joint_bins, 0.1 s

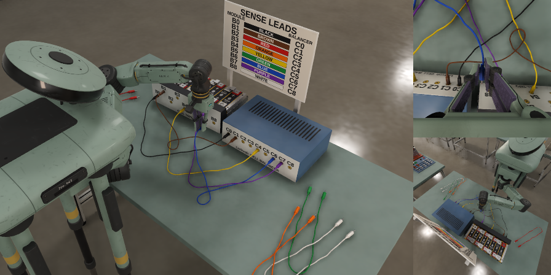R joints -56 104 69 116 -113 -101 -72, 621 -41 124, -1 -1 -100, -11 99 -1, 10. Torso joints 565. Base. Camera -273 -847 1138, 56 49 -67, 66 -75 0

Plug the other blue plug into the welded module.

123 126 130 120 132 126 143 1 129 128 128 128
